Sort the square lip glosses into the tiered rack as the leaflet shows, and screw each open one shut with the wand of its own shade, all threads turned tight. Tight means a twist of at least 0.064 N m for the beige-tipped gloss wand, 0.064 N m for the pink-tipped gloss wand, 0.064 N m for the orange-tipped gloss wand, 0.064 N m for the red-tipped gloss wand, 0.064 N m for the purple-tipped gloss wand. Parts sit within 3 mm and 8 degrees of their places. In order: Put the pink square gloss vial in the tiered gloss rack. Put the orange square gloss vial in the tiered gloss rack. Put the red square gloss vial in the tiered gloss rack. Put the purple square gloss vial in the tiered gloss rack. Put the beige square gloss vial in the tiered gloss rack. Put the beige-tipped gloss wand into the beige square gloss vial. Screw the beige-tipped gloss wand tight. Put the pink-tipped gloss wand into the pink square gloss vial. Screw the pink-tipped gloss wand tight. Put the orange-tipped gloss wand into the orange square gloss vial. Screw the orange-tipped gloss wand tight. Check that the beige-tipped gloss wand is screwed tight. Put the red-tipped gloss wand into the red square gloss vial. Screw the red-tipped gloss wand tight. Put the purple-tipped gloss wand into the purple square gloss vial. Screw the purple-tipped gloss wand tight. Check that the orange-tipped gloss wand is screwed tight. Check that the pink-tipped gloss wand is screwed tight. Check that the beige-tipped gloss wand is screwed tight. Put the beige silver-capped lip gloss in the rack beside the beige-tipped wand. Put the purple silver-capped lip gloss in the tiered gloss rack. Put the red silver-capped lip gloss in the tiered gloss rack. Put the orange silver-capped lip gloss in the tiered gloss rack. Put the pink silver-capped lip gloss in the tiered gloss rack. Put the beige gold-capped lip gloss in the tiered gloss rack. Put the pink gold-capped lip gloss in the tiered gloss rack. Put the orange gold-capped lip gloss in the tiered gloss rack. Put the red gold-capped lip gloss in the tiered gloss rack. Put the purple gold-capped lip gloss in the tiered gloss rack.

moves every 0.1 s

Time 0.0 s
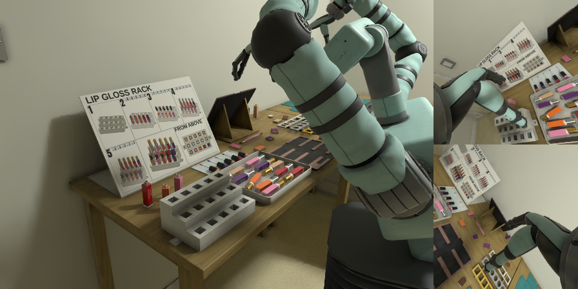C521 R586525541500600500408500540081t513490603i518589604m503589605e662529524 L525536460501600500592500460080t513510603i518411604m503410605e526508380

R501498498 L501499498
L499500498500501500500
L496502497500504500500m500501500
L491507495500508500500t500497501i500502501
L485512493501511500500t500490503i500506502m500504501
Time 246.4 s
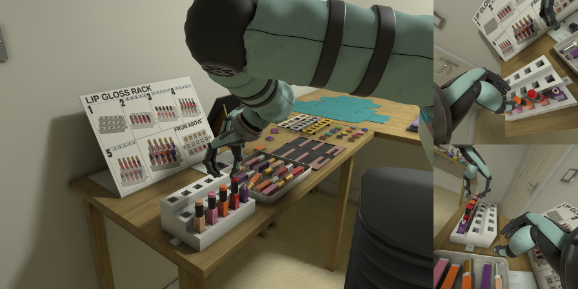C521 R513581457498594467411483458026t512520605i518559606m503559606e601526508 L504581412501600500594499467024t512479604i517442605m503442605e504502340

R497504522515493506500 L513499514500485500500
R496505522515493506500 L512500512500488500500
R496505521515492506500 L510501509500491500500
R497504521515492507500 L507501505500494500500
R497504522515492507500 L504500503500497501500
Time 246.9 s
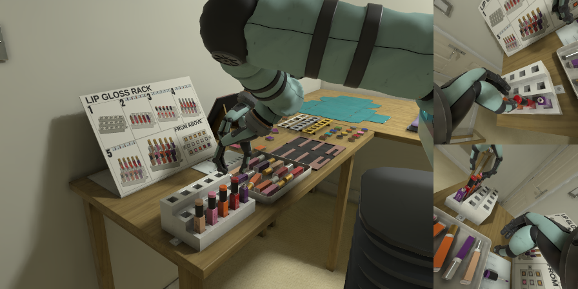C521 R511585471489599494421487441026t512520605i518559606m503559606e601526509 L509582418500600500599500485025t512479604i517442605m503442605e507501353

R497505521515493506500
R498507520515493506500 L501499499
R497511518513494506500
R495515514511495505500
R494520510509495504500
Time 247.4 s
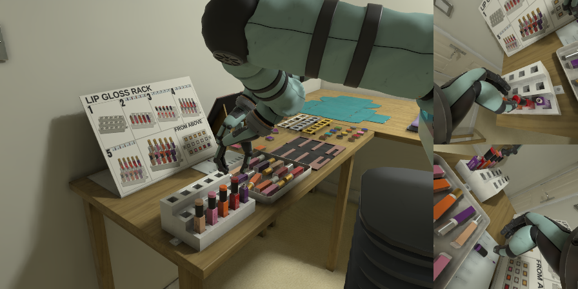C521 R508592482478596516430495429026t512520605i518559606m503559606e602529508 L510582418500600500599500485025t512479604i517442605m503442605e507501355

R494524508508496503500
R494525506507497503500
R495524504506498503500t500501500m500499500
R496517502505498502500
R498510501503499501500
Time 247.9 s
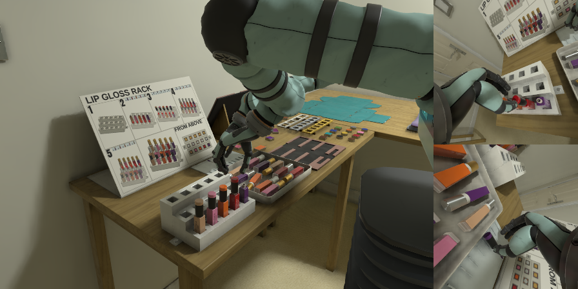C521 R505605486473593524434500425025t512520605i518559606m503558606e598537505 L510582418500600500599500485025t512479604i517442605m503442605e507501355

hold
R501499499
hold
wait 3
R500497498
hold
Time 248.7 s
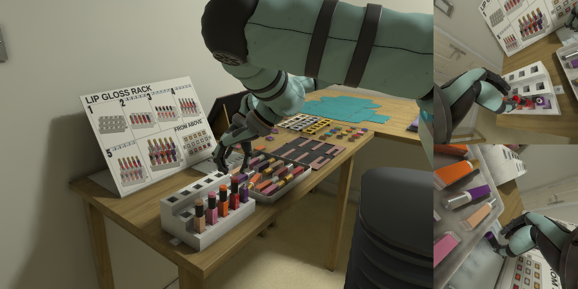C521 R504605486472593525434500425025t512521605i518559606m503558606e598538505 L510582418500600500599500485025t512479604i517442605m503442605e507501355

R500498498
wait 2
L501501499
L501503499
L500506498
L500509498
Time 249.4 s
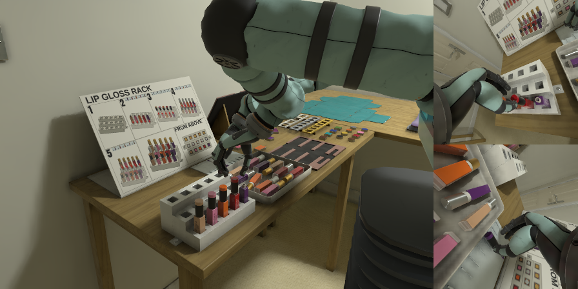C521 R504605486472593525434500425025t512521605i518559606m503558606e598538505 L510584418500600500599500485025t512479604i517442605m503442605e507503355

L501511499
L501511499500499499500
L501508498
L501504498
hold
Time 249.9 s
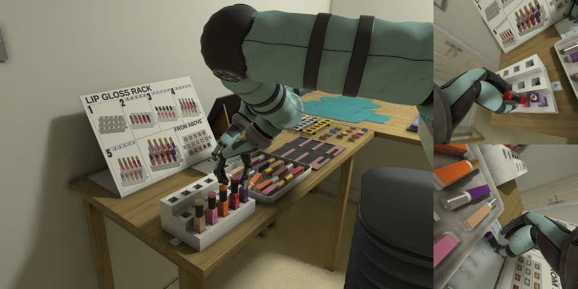C521 R504605486472593525434500425025t512521605i518559606m503558606e598538505 L510589418501600500599499486025t512479604i517442605m503442605e507507356

L501500499
Lt500497500i500502500m500502500
Lt500495500i500505500m500504500
Lm500504500
Lt500496500i500505500m500504500
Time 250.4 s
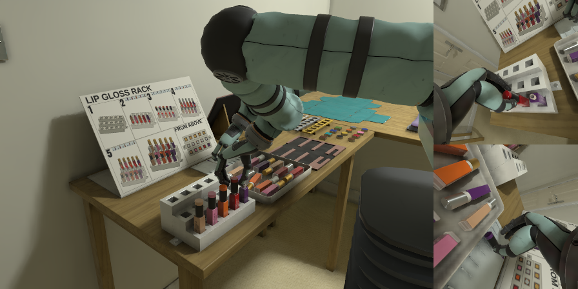C521 R504605486472593525434500425025t512521605i518559606m503558606e598538505 L510590418501600500599499486017t512475604i517446605m503445605e507507356

Lt500496500i500505500m500504500
Lt500496500i500505500m500504500
L500498498501503500500t500501500i501500500m500505500
L501498498501519500500t500499500i500501500m500501500e494502483
Re497498499 L501499498500536500500t501493498i500505498
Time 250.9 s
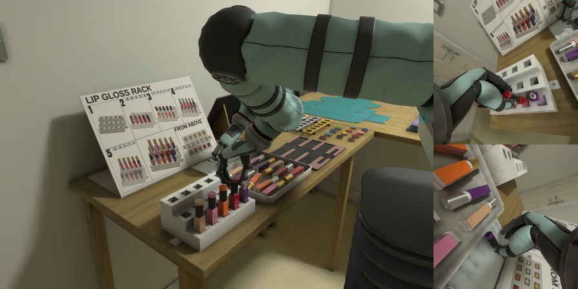C521 R504605486472593525434500425025t512521605i518559606m503558606e598538505 L510589418501600500596499473014t512476605i518448606m503449606e506507353

L501499498500543500500t501487496i499508497m500501498
L501499497501544500500t501484495i500510497m500503498
L501499497501544500500m500504498e496497469
L502499498501544500500t501487496
L502499498500544499500
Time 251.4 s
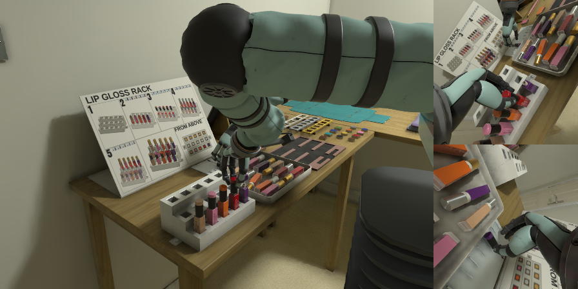C521 R504605486472593525434500425025t512521605i518559606m503558606e598537505 L511590418500600499545499411010t513472604i519450606m503449605e503507336

L502500498500544498500t500488496
L502500500501541499500
L499499500502538500500e533443570
L497497500502538501500e533464566
L499497498499541500500e518494540
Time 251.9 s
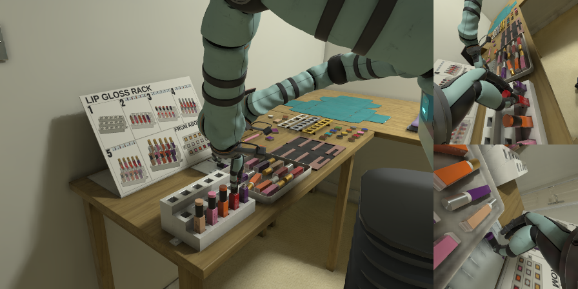C521 R504605486472593525434500425025t512521605i518559606m503558606e598537505 L511590418500600501469501405010t512472604i519450605m503448605e513485357

L500498497498543500500e503512520
L500500495499544500500e496523510
L500499496500544500500e493529507
L500500498499544500500e493533507
L499498500499544500500e497532510
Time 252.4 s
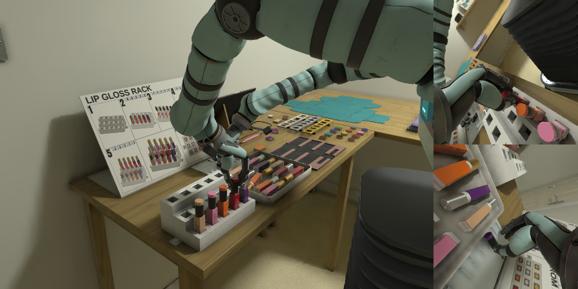C521 R504605486472593525434500425025t512521605i518559606m503558606e598537505 L511589417500600500408500460009t512471604i519451605m503448605e512496362

L500500499500543500500m501505498e502531517
L500499499500531500500t501495499i499504499m500502500
L501498499500513500500t500501500i500499500m499500500
L502499499500503501500i500499500m500499500
L501498499t500501500i500498500m500498500
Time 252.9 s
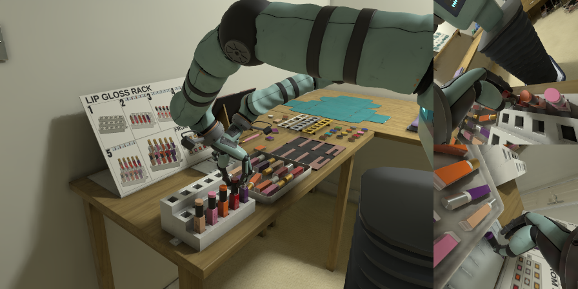C521 R504605486472593525434500425025t512521605i518559606m503558606e598537505 L510590417500600500400500504012t512473604i519450606m502448605e513504368

L501498499500500500500t500502500i500498500m500497500
Lt500503500i500497500m500497500
Lt500505500i500494500m501496500
Lm501498500
Li499496500
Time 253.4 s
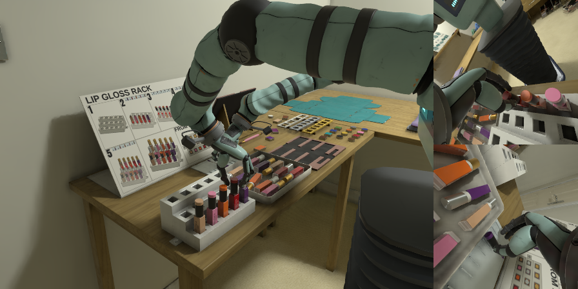C521 R504605486472593525434500425025t512521605i518559606m503558606e598537505 L510590417500600499400500504022t512478604i519444606m503443605e513504368

Lt501501500
L501499498500487500500e492504486
L501499498500467500500
L501498498500455500500
L502498498500451500500
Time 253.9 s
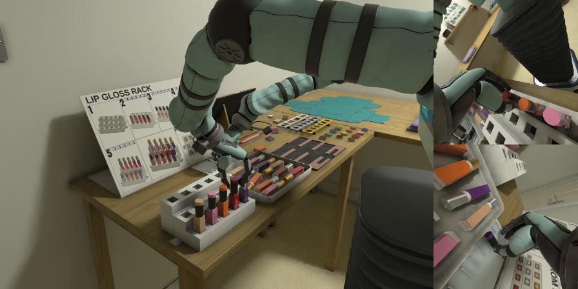C521 R504605486472593525434500425025t512521605i518559606m503558606e598537505 L511590417500600499407500463023t513478604i518442606m503443605e509501358

L502498499501450500500
L502498500501450500500
L502498500500451500500
L501498500500451500500
L501498499501450500500
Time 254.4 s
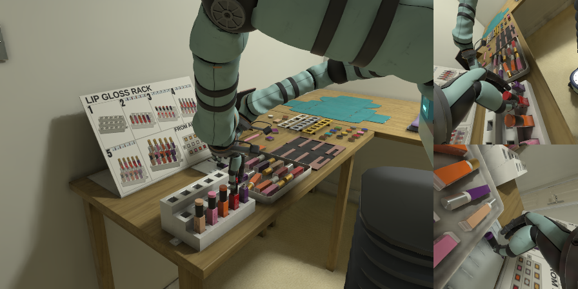C521 R504605486472593525434500425025t512521605i518559606m503558606e598537505 L511590418501600499476499403023t513478604i518442606m503443605e508491348

L500499498500450501500
L500499499500451501500
L501499499500451501500
L500499499499450501500
L500499499499451501500e505509523
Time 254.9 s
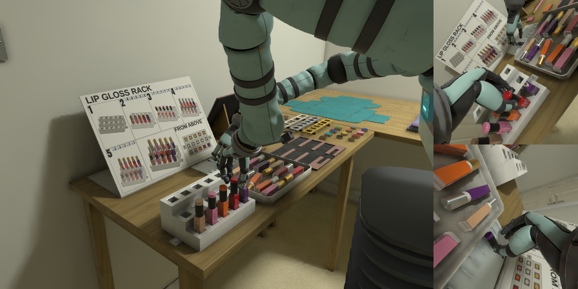C521 R504605486472593525434500425025t512521605i518559606m503558606e598537505 L510590418501600500566499425023t513478604i518442606m503443605e513486357

Re499502500 L500499499500451501500e503516520
L500499498500451500500e508513527
L501501498499464500500
L501498499499484501500
L502498499
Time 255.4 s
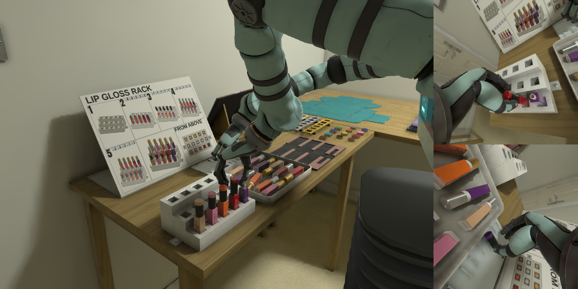C521 R504605486472593525434500425025t512521605i518559606m503558606e598537505 L510590418501600501599499485023t513478604i518442606m503443605e516491367

hold
Li500501500m500501500
Lt500495500i500506500m500505500
L500499499
Li500506500m500505500
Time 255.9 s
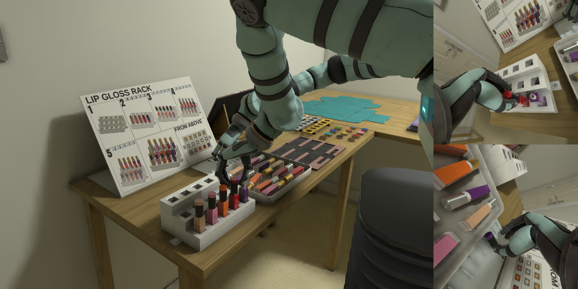C521 R504605486472593525434500425025t512521605i518559606m503558606e598537505 L510590418501600500599499485016t513475604i518446606m503446605e516491367

Lt500496500i500506500m500505500
Lt500501500i500502500m500505500
Lt500499500i500503499m500501500
Lt500492498i500505498m500501499
Lt501487496i499507497m500502498
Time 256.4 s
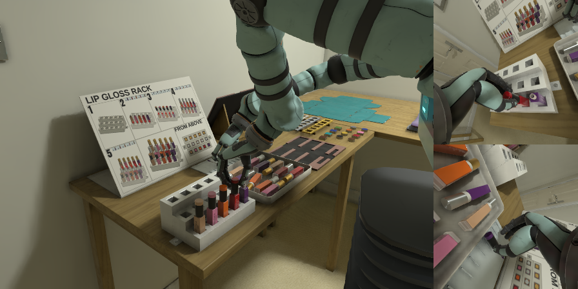C521 R504605486472593525434500425025t512521605i518559606m503558606e598537505 L510590418501600500599499485013t513475605i518450606m503450606e516490367

L501499499500512500500t501487496i499507497
L501499499500530500500t501487496i499508497m500504498
L501499498500540500500i500509497m501505498
L501499497501543500500t501487496i500510497
L501499497501544499500e487503467
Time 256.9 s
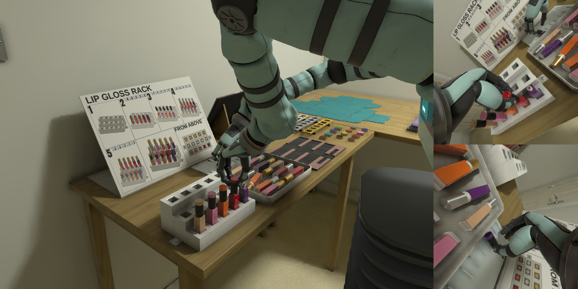C521 R504605486472593525434500425025t512521605i518559606m503558606e598537505 L510590418500600500577499436011t513473604i518451605m504450605e509493354

Re499501498 L501499498500544499500
L501498498500544500500
L501498498501544500500
L502501497501544499500
L500499498500544499500
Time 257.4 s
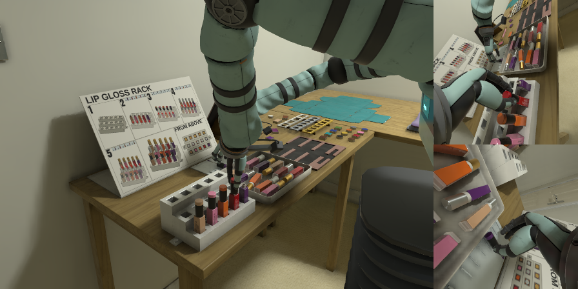C521 R504605486472593525434500425025t512521605i518559606m503558606e598537505 L511590418500600500503500400010t513473604i519451605m504450605e508490347

L500499498500544499500
L500499498500544499500
L500499498500544500500e501514517
L500499498500544500500
L500499498499544499500e500523518
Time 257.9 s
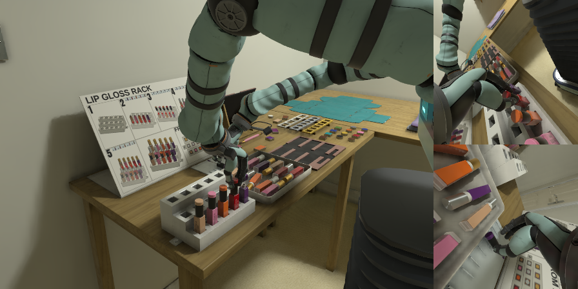C521 R504605486472593525434500425025t512521605i518559606m503558606e598537505 L511590417500600500427500432010t513473604i519452605m504450605e509494355

Re498499497 L499498498499543500500
L500499498500543500500e505525523
L501499499500544500500i499507497
L501501498499532500500t500494498i499503499m500502499
L500498499499513500500t500501500i500499500m500499500
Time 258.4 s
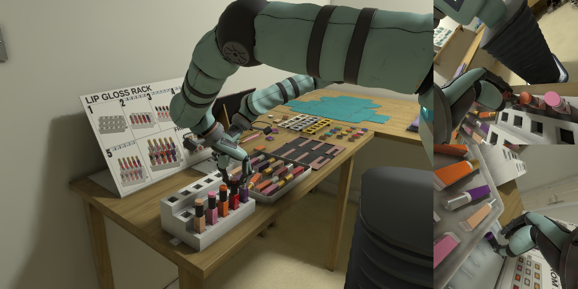C521 R504605486472593525434500425025t512521605i518559606m503558606e598537505 L510590417500600500400500501010t513473604i518452605m504449605e512504367

L500499499500503500500i500499500
Lt500502500i500499500m500498500
Lt500502500i500498500m500498500
Lt500503500i500497500m500497500
Lt500504500i500493500m500495500
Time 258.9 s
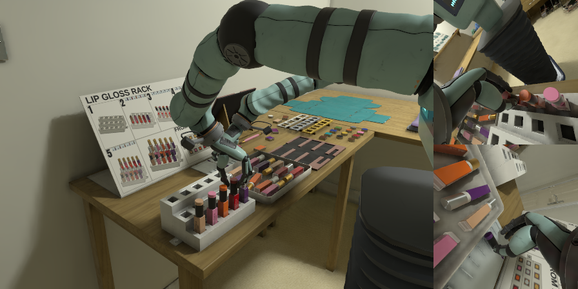C521 R504605486472593525434500425025t512521605i518559606m503558606e598537505 L510590417500600500400500504016t513476604i518449605m504446605e513505368

Lt500502500m500496500
hold
hold
L501498498500487500500t500501500i499499500
L502498498500467500500
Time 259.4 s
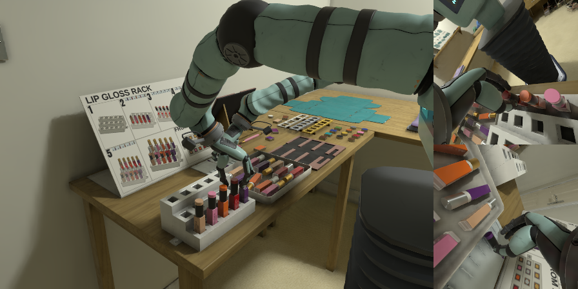C521 R504605486472593525434500425025t512521605i518559606m503558606e598537505 L510590417500600499400500496023t513479604i518443605m504442605e512504366

L502498498500455500500
L502498499500451500500
L502498500500450500500
L501498500501450500500
L501498500501451500500
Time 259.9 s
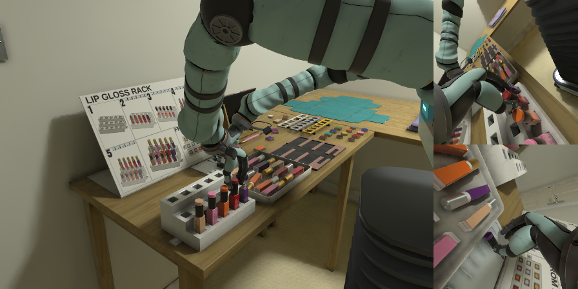C521 R504605486472593525434500425025t512521605i518559606m503558606e598537505 L511590417501600499443499418024t513479604i517442605m504442605e507495350

L502498500500451500500
L501498500500450501500
L500498499500450501500
L501498499500451500500
L501498500500451501500
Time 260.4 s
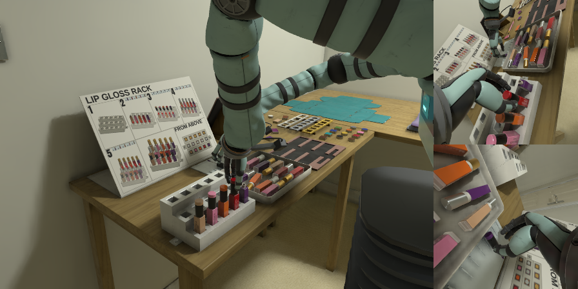C521 R504605486472593525434500425025t512521605i518559606m503558606e598537505 L511590418502600499533499406024t513479604i517442605m504442605e510488350

L500499500500451501500e509500526
L500499500500451501500e509505528
L500498500499451501500
L501499499499451501500
L502499499499464501500
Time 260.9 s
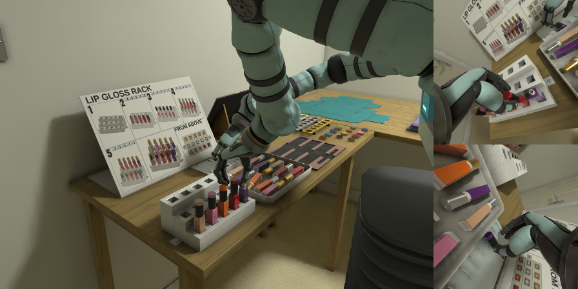C521 R504605486472593525434500425025t512521605i518559606m503558606e598537505 L510590418502600500596499472024t513479604i517442605m504442605e516489366

L501498500499485501500
L501498499500497501500
L500498498
hold
hold
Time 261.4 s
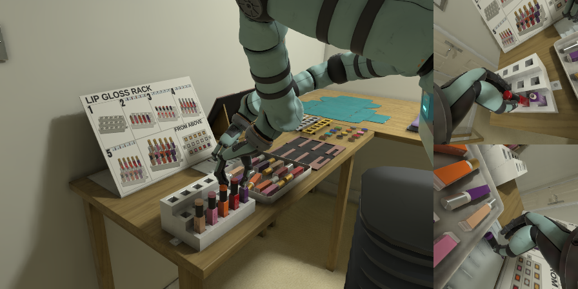C521 R504605486472593525434500425025t512521605i518559606m503558606e598537505 L510590418501600500599499485024t513479604i517442605m504442605e518489369

hold
Lt500498500i500503500m500503500
Lt500496500i500505500m500505500
Lt500496500i500505500m500505500
Lt499496500i500505500m500505500
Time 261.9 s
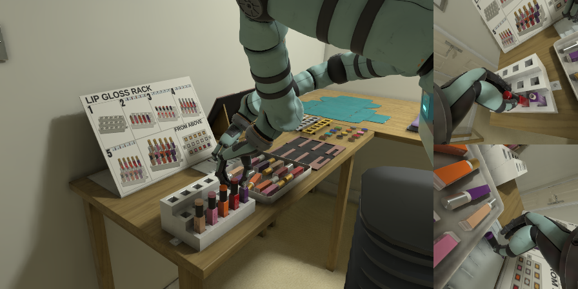C521 R504605486472593525434500425025t512521605i518559606m503558606e598537505 L510590418501600500599499485017t513476604i517446605m504447605e518489369

Lt499497500i500505500m500505500
Lt500496500i500506500m500505500
L500499498500503500500t500499499i500502499m500501499
L501499498500518500500t501493498i500504498m500501499
L501499498500535500500t501487496i500506497m500503498
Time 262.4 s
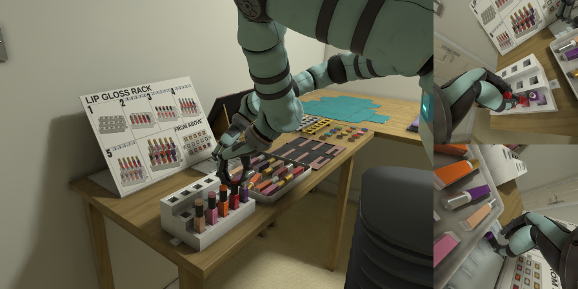C521 R504605486472593525434500425025t512521605i518559606m503558606e598537505 L510590418500600500596499473013t513475604i518450605m504450605e516489366

L501499497501543500500t501486496i500508497
L501499497501544499500m500504498e484504465
L501499498500544499500i499509497m500505498
L501499498500544500500t500488496
L501498498501544500500
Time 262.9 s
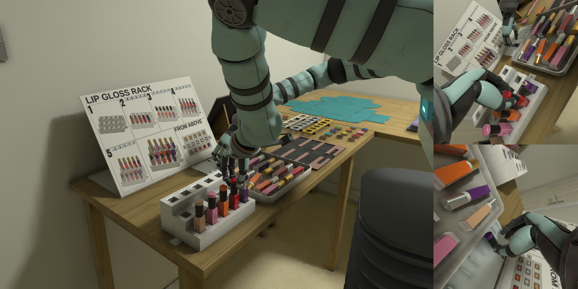C521 R504605486472593525434500425025t512521605i518559606m503558606e598537505 L510590418500600499545499411010t514473604i518450605m503450605e509490349

L501499498501544499500
L501499498501544499500
L500499497500544499500
L500499497500544499500e500508510
Re498501498 L500499498500544500500
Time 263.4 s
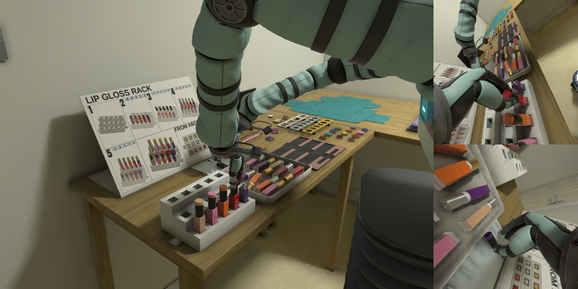C521 R504605486472593525434500425025t512521605i518559606m503558606e598537506 L511590417500600500463500407010t513473604i517450605m503450605e508491349

L499499498500544500500
L500498498500544500500
L501501498499543500500
L499498499499543500500
L500498499500543500500e506524525
